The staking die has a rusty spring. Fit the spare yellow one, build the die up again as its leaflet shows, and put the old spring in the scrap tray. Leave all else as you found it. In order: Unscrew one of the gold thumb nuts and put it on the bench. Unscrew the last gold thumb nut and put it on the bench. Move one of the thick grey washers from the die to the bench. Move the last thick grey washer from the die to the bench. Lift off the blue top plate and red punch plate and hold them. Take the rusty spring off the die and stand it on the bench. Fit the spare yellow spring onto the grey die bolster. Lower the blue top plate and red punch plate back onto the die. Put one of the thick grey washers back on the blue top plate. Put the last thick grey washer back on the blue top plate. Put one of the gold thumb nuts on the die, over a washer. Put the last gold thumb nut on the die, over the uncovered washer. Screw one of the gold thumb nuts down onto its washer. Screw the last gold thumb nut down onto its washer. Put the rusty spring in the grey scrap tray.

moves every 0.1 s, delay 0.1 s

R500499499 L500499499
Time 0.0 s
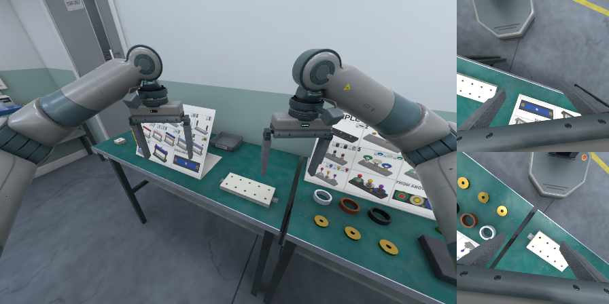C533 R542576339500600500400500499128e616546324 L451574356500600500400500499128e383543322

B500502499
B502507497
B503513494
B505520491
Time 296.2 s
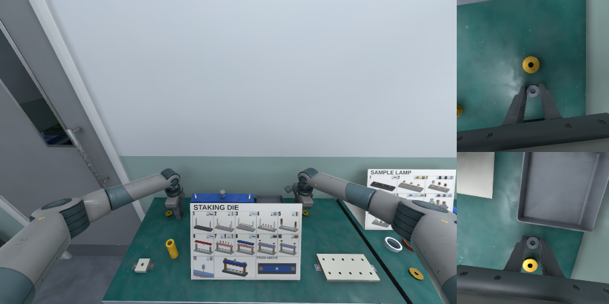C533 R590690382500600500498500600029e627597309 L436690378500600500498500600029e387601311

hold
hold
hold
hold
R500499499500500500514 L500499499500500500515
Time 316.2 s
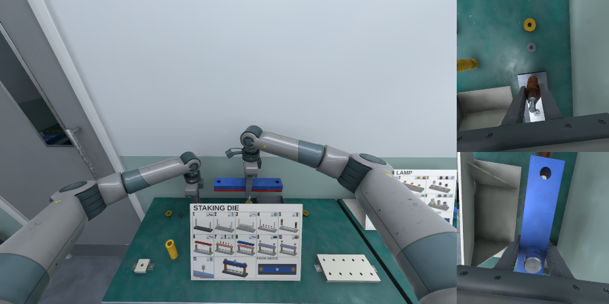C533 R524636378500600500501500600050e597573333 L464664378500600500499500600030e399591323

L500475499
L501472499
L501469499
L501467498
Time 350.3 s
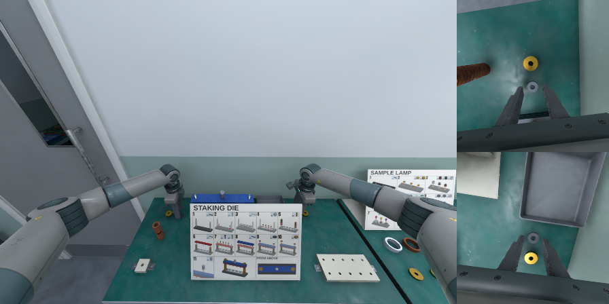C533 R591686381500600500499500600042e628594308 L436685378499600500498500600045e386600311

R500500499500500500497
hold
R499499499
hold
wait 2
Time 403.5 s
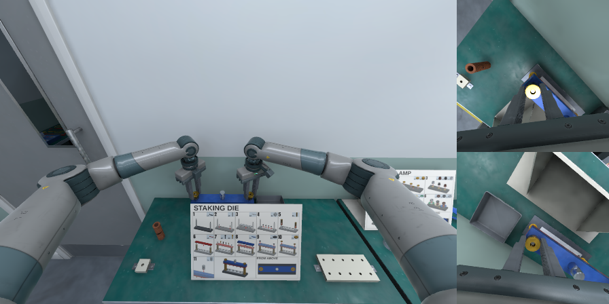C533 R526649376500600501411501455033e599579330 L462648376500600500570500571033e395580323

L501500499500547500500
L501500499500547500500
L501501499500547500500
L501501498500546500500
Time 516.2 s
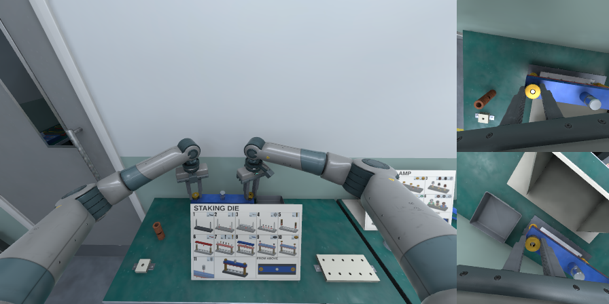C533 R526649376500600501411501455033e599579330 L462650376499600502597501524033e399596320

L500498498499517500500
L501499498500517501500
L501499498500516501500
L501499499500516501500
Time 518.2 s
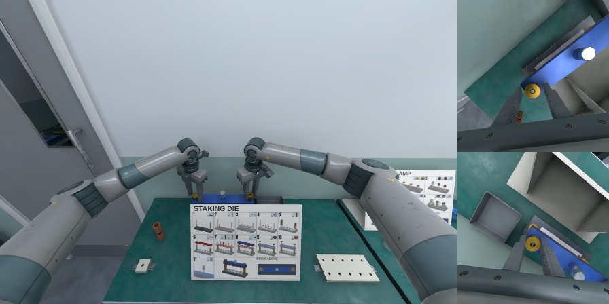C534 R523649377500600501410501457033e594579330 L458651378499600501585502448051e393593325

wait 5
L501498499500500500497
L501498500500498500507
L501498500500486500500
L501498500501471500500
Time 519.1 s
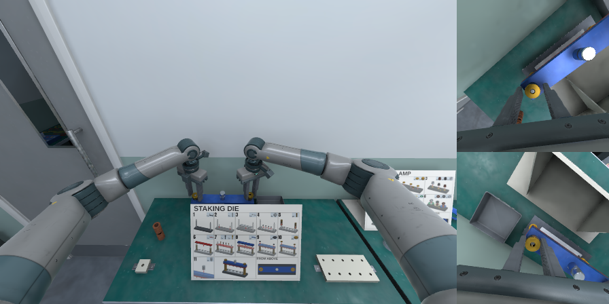C534 R523649377500600501410501457033e594579330 L459650379499600501586502449048e393593325

L501499499501455499500
L501499498501444499500
L500499498501438499500
L500499499501436499500
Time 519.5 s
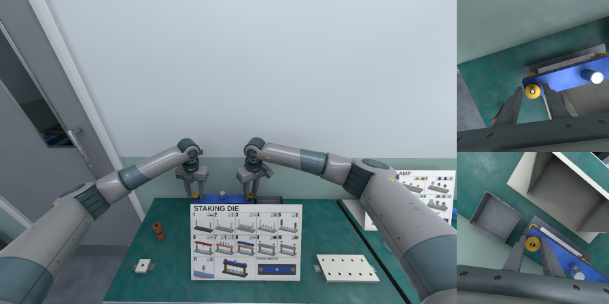C534 R523649377500600501410501457033e594579330 L459650379499600501600501502048e395597324

L500499499501436499500
L500499499501435499500
L500499499501435500500
L501499499501437500500
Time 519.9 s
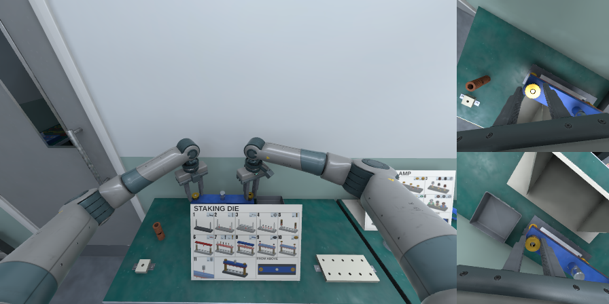C534 R523649377500600501410501457033e594579330 L458650379499600502568499573048e397602323

L501500499501444500500e504502502
L501499499501454499500e497489504
L500499499500471500500e495486505
L500498499500486500500e498491503
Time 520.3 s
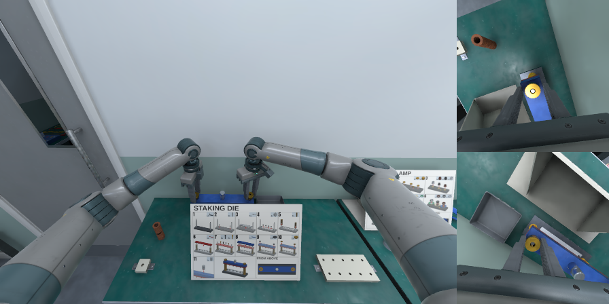C533 R526649376500600501411501455033e599578330 L462650376498600502507498600048e401601319

hold
hold
hold
L500499499500500499503e500497501
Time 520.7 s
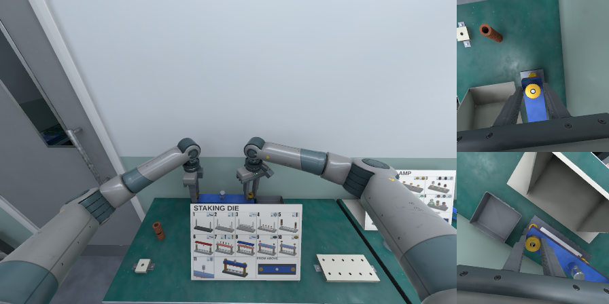C533 R526649375500600501411501455033e599579330 L462650376498600502500498600048e401600319

L500499499500500499495e498493502
L499499500499500499500e497491502
L499499500499500499500e497491503
L498498499499500499500
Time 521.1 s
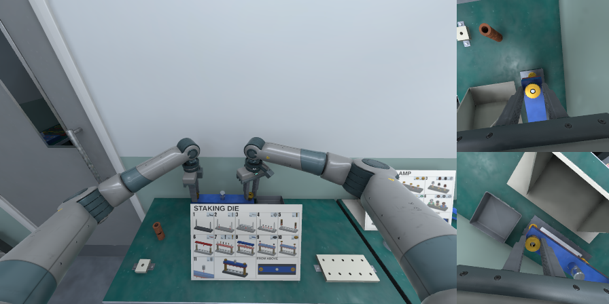C534 R523649377500600501410501457033e594579330 L459650379499600501502499600043e395598324

L499498499
hold
L501499499500500499503
hold
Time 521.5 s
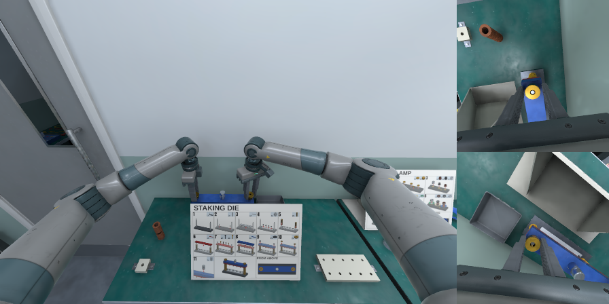C533 R526648375500600501411501455033e599578330 L461649376500600500500500600043e399596320

L500499498500500500460
L500499499500500500460
L500499499500500500463
hold
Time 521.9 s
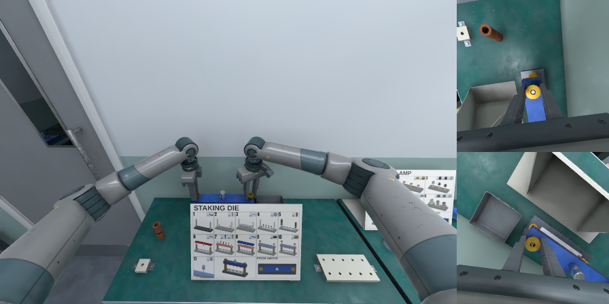C533 R526649376500600501411501455033e599578330 L461649376501600500500500600033e399596319

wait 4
L500499499500506500500
L500499499500511500500
L501499499500516500500
L501499499500516500500
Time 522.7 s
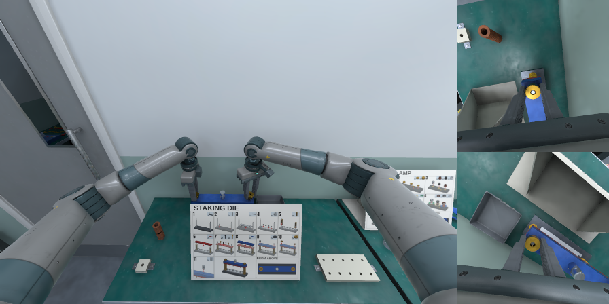C533 R526649376500600501411501455033e599578330 L461650376501600500507500600033e398596320

L501499499500514500500
L500499499501510500500
L500499499501507500500
L500499499500506500500
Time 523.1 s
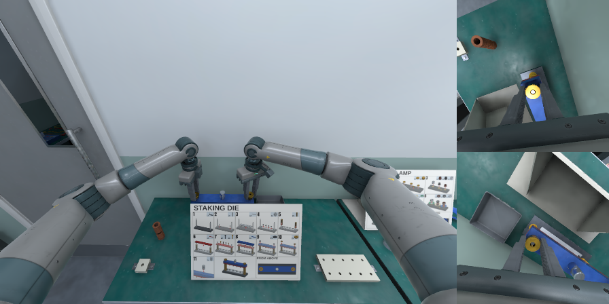C533 R526649376500600501411501455033e599578330 L461650376501600500521500598032e398595320

L500499499500506501500
L500499499500507501500
L500499499500507500500
R500499499500500500500 L500499499500500500500
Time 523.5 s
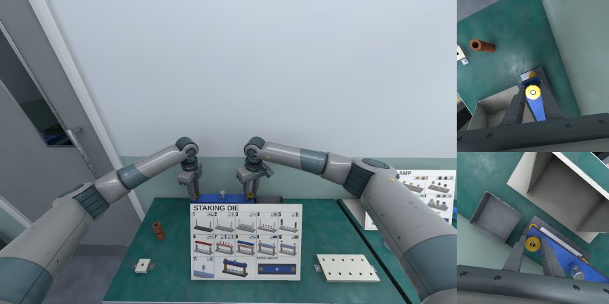C533 R526648376500600501411501455033e599578330 L461650376500600500526500597032e398595320

hold
hold
hold
hold
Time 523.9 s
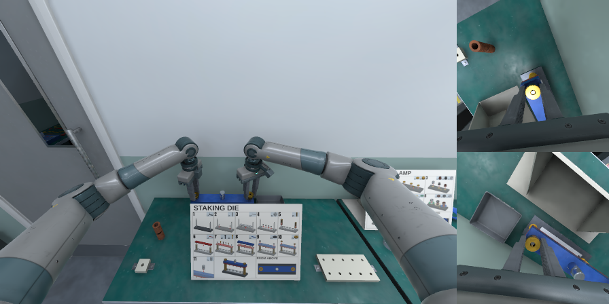C533 R526648375500600501411501455033e598578330 L461649376500600500527500596032e398595320

L501499499500499500518
R500499499499500500500
hold
hold
hold
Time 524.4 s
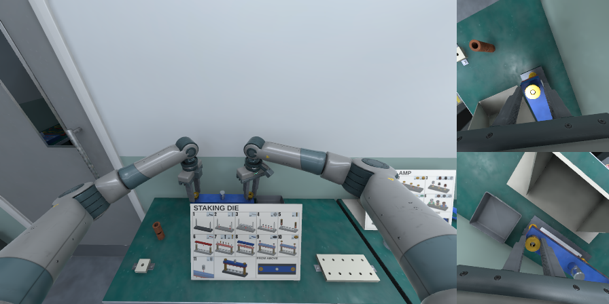C533 R526648375500600500411500455033e598578330 L461649376500600500526500597050e398595320

R500499499500500500505
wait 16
R500499499500503500500
R500499499500510500500
R500499499500515500500
R500499499500518500500
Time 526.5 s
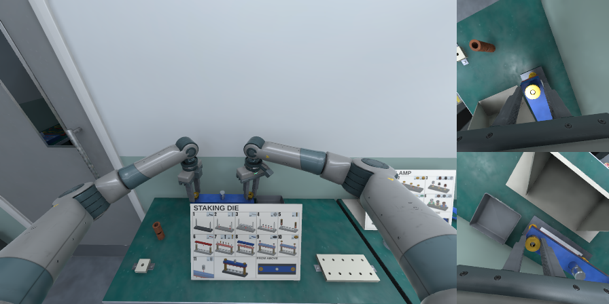C533 R526648375500600500408500461032e598579330 L461650376500600500526500597050e398595320

R500499499500519500500
R500499499500519500500
R500499499500519500500
R501499499500519500500
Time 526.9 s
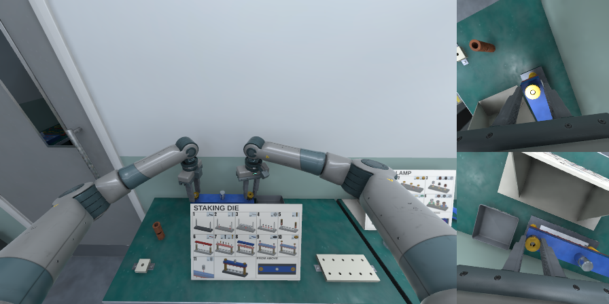C533 R526649375500600500401500483032e598579330 L461649376500600500526500597050e398595320

R501499499500519500500
R501499499500519500500
R500499500500518500500
R500499500500518500500
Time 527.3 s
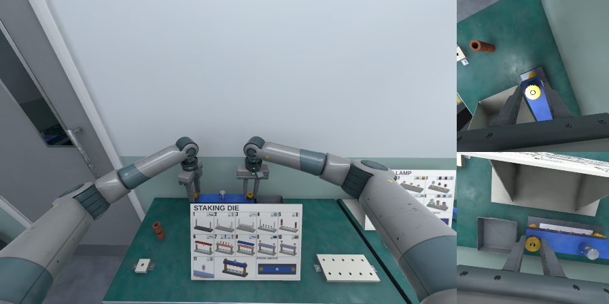C533 R526649375500600500400500506032e598580330 L461650376500600500526500597050e398595320

R500499500501519500500
R500499500501519500500 L500499499
R500499500500519500500
R500499500500519500500
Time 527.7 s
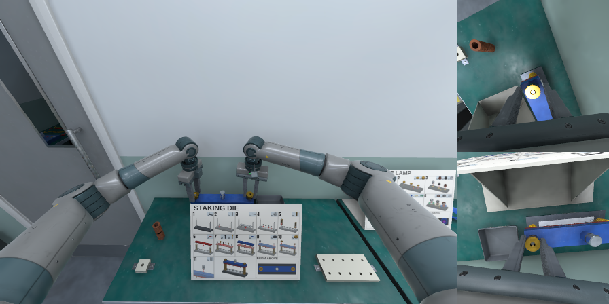C533 R526649376500600500403500526032e598581330 L461649376500600500526500597050e398595320

R500499499501519500500
R500499499501519500500
R500499499501515500500
hold
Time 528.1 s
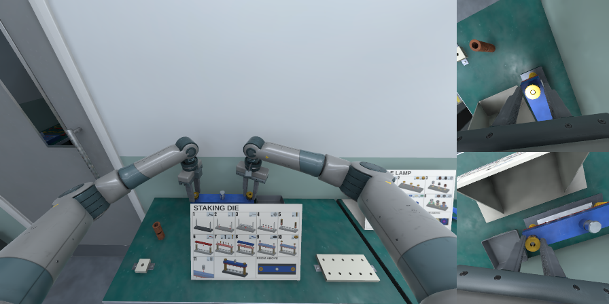C533 R526649376500600500414500550032e598582330 L461650376500600500526500597050e398595320

hold
R500499499500501500500
hold
hold
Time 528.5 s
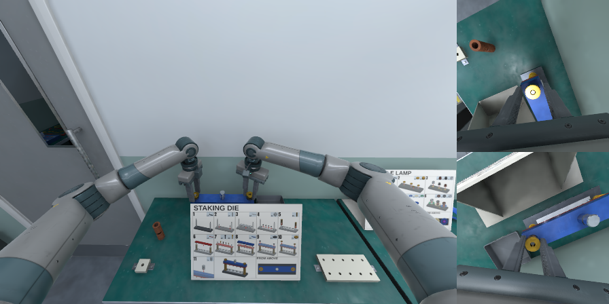C533 R526649375500600500416500554032e597582330 L461649376500600500526500597050e398595320

hold
R500499499500508500500
R500499499500523500500
R500499500501536500500
R500499500501543500500
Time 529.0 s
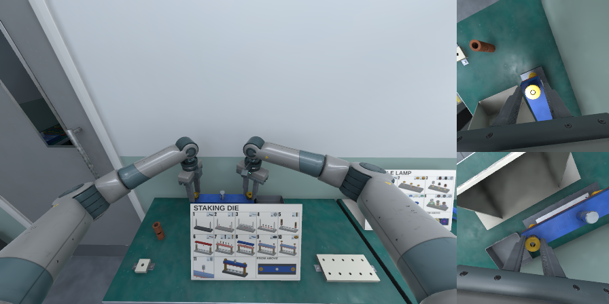C533 R526649375500600500426500567032e597582330 L461649376500600500526500597050e398595320

R500499500501545500500
R500499500501545500500
R500499500501545500500
R500499500501545500500
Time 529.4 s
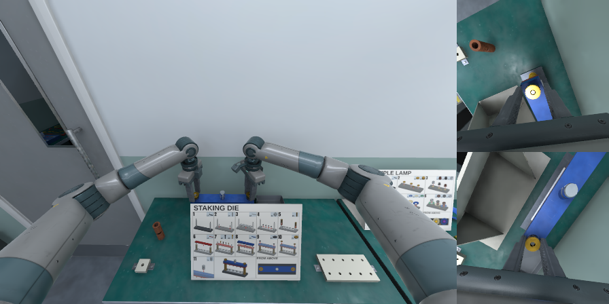C533 R525649376500600500472500596032e597585330 L461649376500600500526500597050e398595320

R501499500501545500500
R501499500501545500500
R501499500501545500500
R501499500501546500500
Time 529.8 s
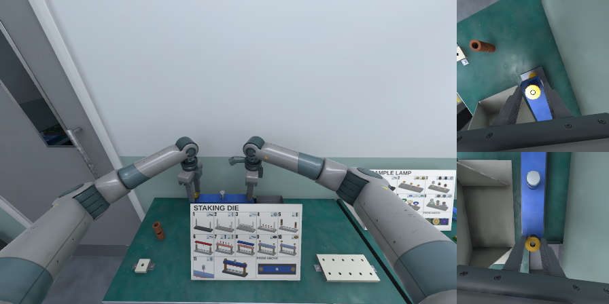C533 R525649376500600500527500596032e596587329 L461649376500600500526500597050e398595320

R500499499501546500500
R500499499501545500500
R500499499501545500500
R500499499501545500500
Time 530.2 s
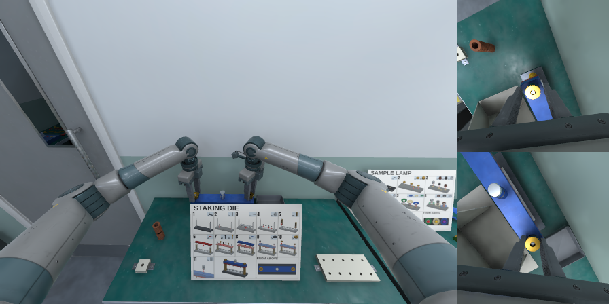C533 R526649376500600500574500567032e596589328 L461650376500600500526500597050e398595320

R501499499501545500500
R501499499501545500500
R501499499500545500500
R501499499500545500500
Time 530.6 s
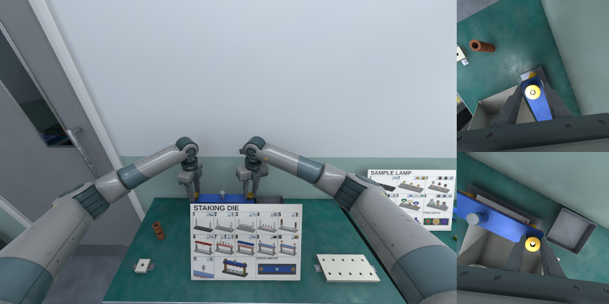C533 R526649376500600500597500524032e596591328 L461649376500600500526500597050e398595320

R501499499500545500500
R501499499500545500500
R501499498500545500500
R501499498500545500500
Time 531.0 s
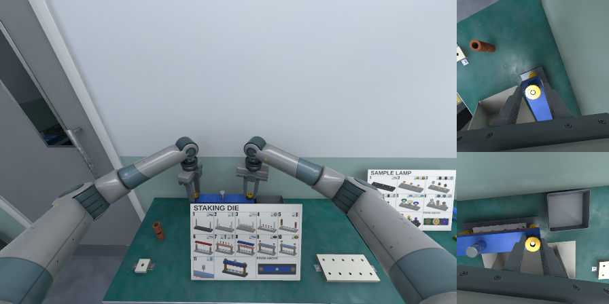C533 R526649376500600500595500470032e595594327 L461649376500600500526500597050e398595320

R500499498500545500500
R500499498500545500500
R500499499500546500500
R500499499500546500500
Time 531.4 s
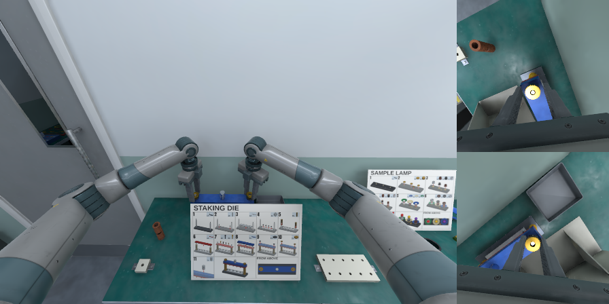C533 R526649376500600500559500419032e593599326 L461649376500600500526500597050e398595320

R500499499500545500500
R500499499500545500500
R500499499500537500500
R500499499500522500500
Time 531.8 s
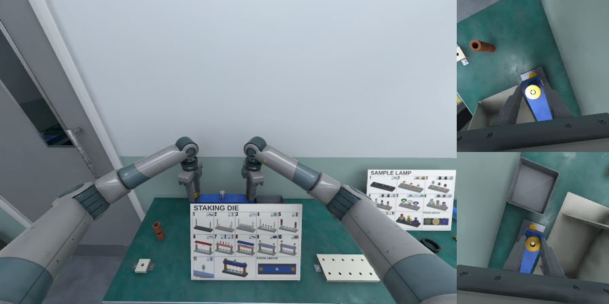C533 R526649376500600500508500400032e591602325 L461649376500600500526500597050e398595320

hold
hold
hold
R500499499500500500518
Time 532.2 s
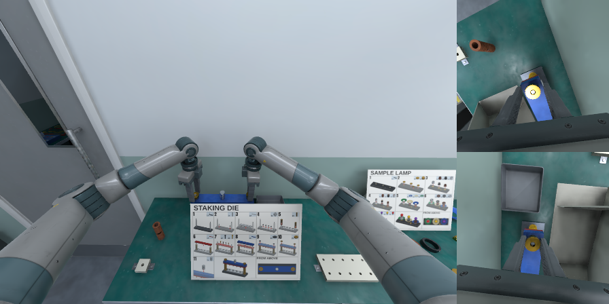C533 R526649376500600500495500400032e591603325 L461649376500600500526500597050e398595320

hold
hold
hold
hold
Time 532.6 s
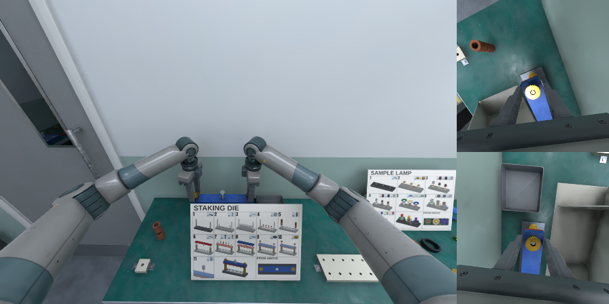C533 R526649376500600500495500400050e591603325 L461649376500600500526500597050e398595320

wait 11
R501499498
hold
hold
hold
R500499499500498500500
R500499499500487500500
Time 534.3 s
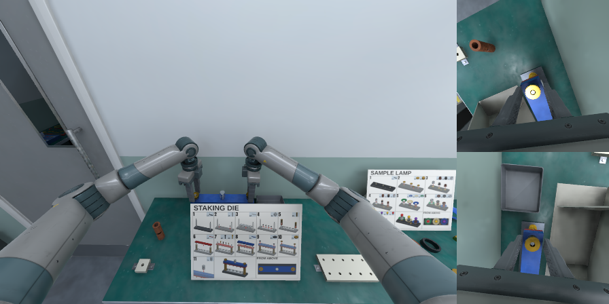C533 R526649376500600500495500400050e591603325 L461649376500600500526500597050e398595320

R500499499500475500500
R500499499500466500500
R499499500500463500500
R499499499500462500500
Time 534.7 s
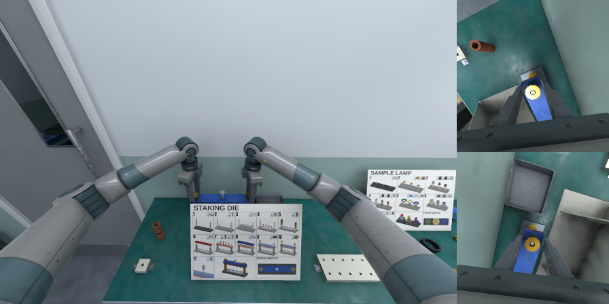C533 R526649376500600500519500402050e592601325 L461649376500600500526500597050e398595320

R499499499500463500500
R500499499500463500500
R500498499500463500500
R500499498500462500500
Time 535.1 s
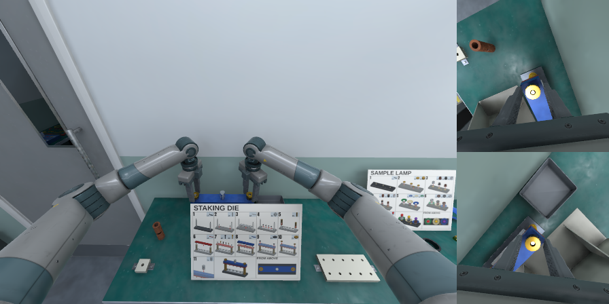C533 R526649376501600500561500421050e593598327 L461649376500600500526500597050e398595320

R500499499500462501500
R500499499500463501500
R500498499500463500500
R500499499500463500500
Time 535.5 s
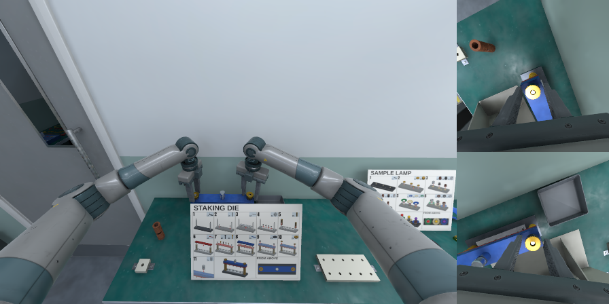C533 R526649376500600500590500457050e595595327 L461649376500600500526500597050e398595320

R500499499500462500500
R500499499500463500500
R500499499500463500500
R500499499500463500500
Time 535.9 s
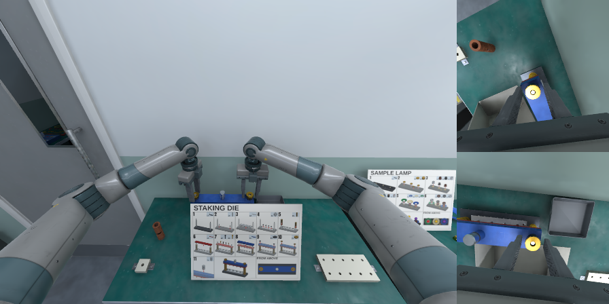C533 R526649376501600500600499502050e595592328 L461649376500600500526500597050e398595320

R501499499500462500500
R500498498500462500500
R500498498500462500500
R500499499500463500500
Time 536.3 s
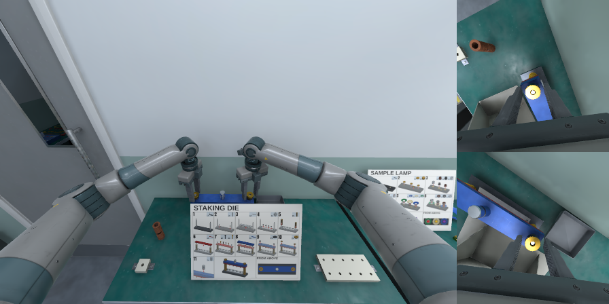C533 R526649376501600500585499552050e596588329 L461649376500600500526500597050e398595320

R500499499500463500500
R501499499500463500500
R500499499500462500500
R500499499500462500500
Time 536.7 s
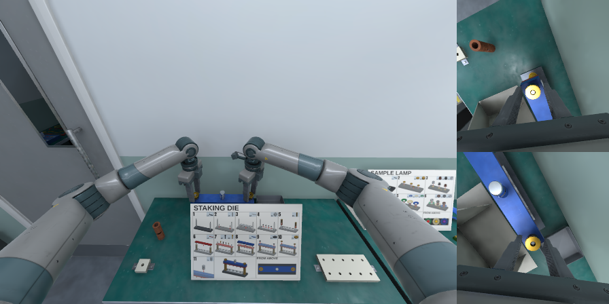C533 R526649376501600500553499585050e597586329 L461649376500600500526500597050e398595320

R500499499500463500500
R501499499500465500500
R500499499500476500500
R500499499500488500500
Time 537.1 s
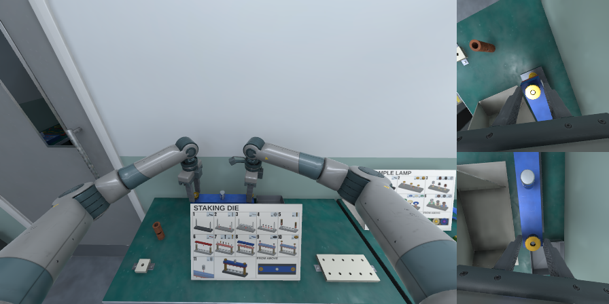C533 R526649376501600501516499599050e597585329 L461649376500600500526500597050e398595320

R500499499
hold
hold
hold
hold
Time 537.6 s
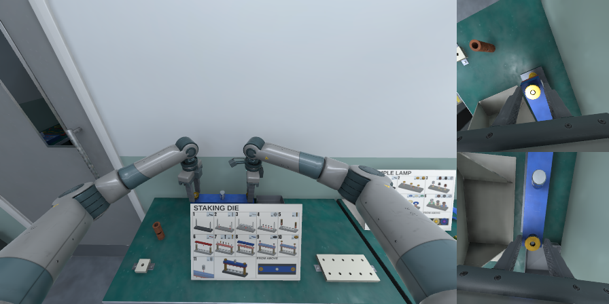C533 R526649376501600501505499600050e597584329 L461649376500600500526500597050e398595320

R500499499500500500495
hold
R500499498500500500495
hold
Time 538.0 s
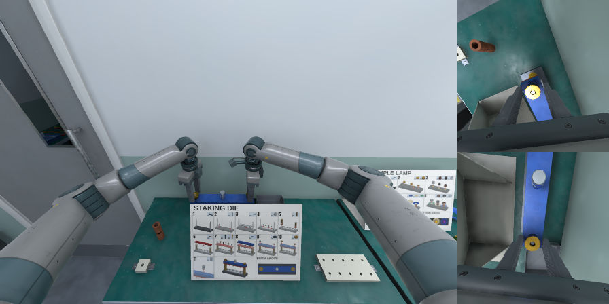C533 R526649376501600501505499600040e597584329 L461649376500600500526500597050e398595320

R501499499500500500495
R501499499
R501499499500500500495
hold
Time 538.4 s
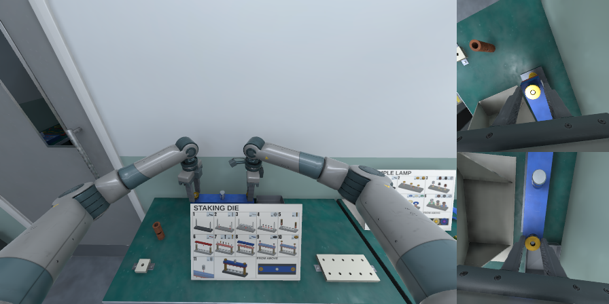C533 R526649376501600500505500600032e597584329 L461649376500600500526500597050e398595320

R500499499500500500495
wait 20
R500499499500509500500
R500499499500525500500
R500499499500539500500
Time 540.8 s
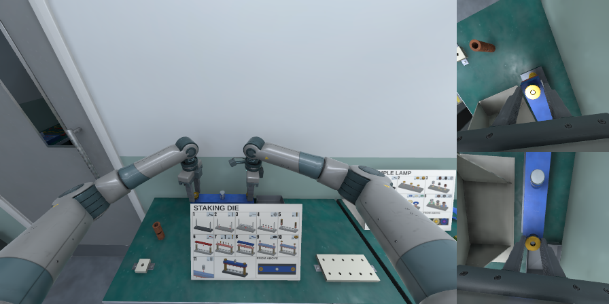C533 R526649376501600500512500599032e597584329 L461649376500600500526500597050e398595320

R500499499500546501500
R500499499500548501500
R500499499501548500500
R500499499501548500500
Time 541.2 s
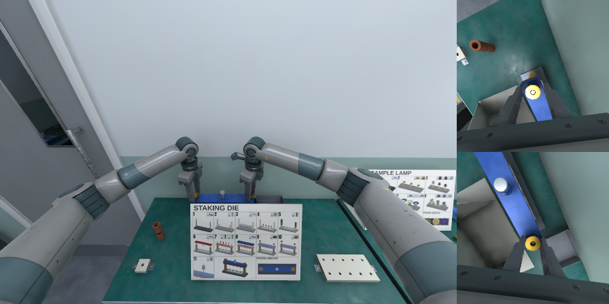C533 R526649376501600500568500574032e597587329 L461649376500600500526500597050e398595320

R500499499501548500500
R500499499501548500500
R500499499501549500500
R500499499501549500500
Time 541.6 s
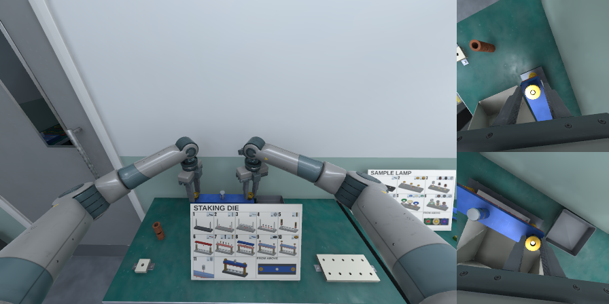C533 R526649376501600500597500523032e596590328 L461649376500600500526500597050e398595320

R500499499501548500500
R500499499501548500500
R500499499501548500500
R500499499501549500500
